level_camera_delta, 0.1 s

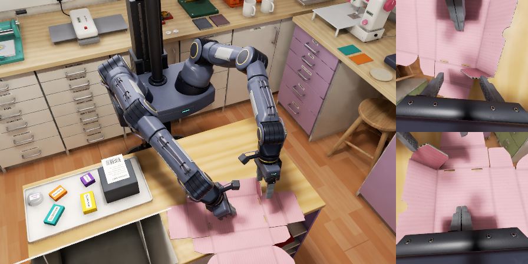R 143 1033 603, 54 83 11, 21 -1 -98, 0. L 250 962 657, 4 98 -20, -20 20 96, 77. Base. Camera 1051, 2 73 69, 100 -2 0

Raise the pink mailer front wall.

R500513504501499502505 L504509477499500500531 B500500500
